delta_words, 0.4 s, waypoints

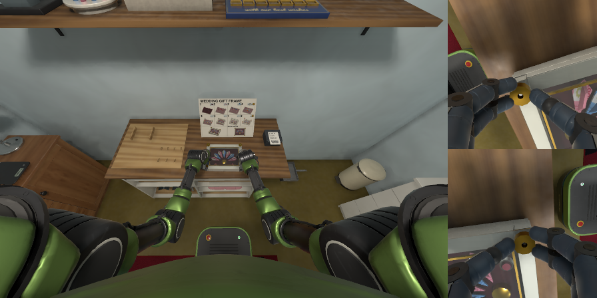R 121 917 435, 0 100 -4, -4 -4 -100, 16, tips 0 -17 144, 12 16 146, -12 17 146. L -118 917 437, -2 100 -4, 42 4 91, 15, tips 0 16 145, 12 -14 146, -12 -16 146. Base. Head 0 57. Camera 1786, 0 85 53, 100 0 0

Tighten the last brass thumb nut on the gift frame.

R right 1 up 1 near 1 cw 53 close 14t500508497i500495499m500492498 L right 1 near 4 cw 53 close 13t500490496i500506498m500509497
